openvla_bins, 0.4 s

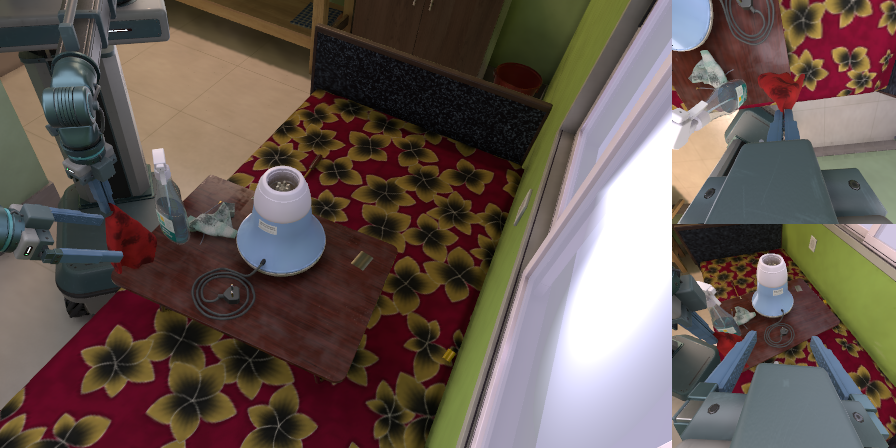R -387 23 822, 57 9 82, 58 66 -48, 80. L -458 -38 985, -10 64 76, -48 63 -60, 2. Camera 1245, 10 -65 -75

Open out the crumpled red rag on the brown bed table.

128 128 128 128 128 128 255 141 127 130 119 94 109 0
